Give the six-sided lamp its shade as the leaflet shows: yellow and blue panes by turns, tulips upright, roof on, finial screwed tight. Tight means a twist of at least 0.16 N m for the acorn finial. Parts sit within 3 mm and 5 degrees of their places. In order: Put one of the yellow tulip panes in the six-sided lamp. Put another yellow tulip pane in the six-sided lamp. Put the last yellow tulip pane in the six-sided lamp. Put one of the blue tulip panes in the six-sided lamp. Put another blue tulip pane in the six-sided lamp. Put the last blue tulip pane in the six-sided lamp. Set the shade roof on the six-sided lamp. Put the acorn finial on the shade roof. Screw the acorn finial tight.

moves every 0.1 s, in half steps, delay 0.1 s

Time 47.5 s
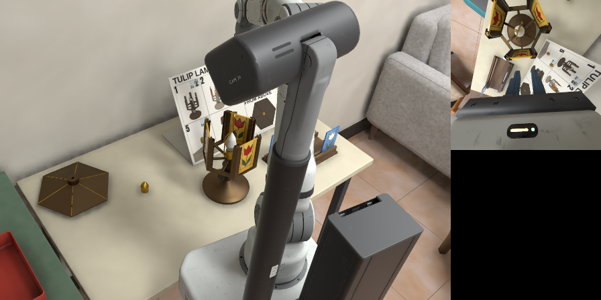C542 R525690526499600500407499538022e540598439

R575518533502532498500
R575518533502532500500
R575520535500532500500
R573524535500532498500
R568532531500532498500
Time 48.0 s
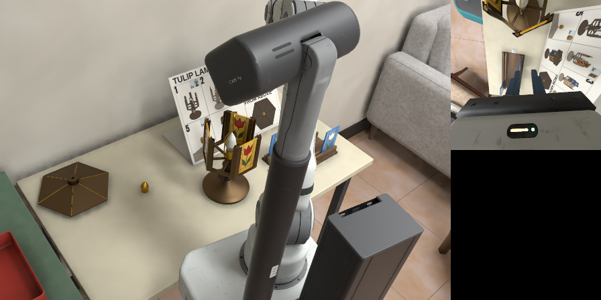C542 R546695535499600500423499564022e545601448

R558548526500526500500
R546564523502518500500
R529578518502510500500
R517584511
R508586505500500498500
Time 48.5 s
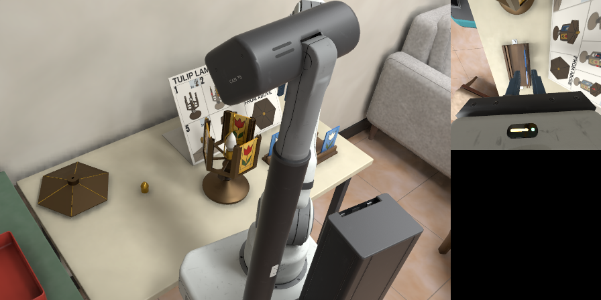C542 R560710542499600500439499579022e551607460

R506588504
R504590504
R504592504
R502588502
R500578502
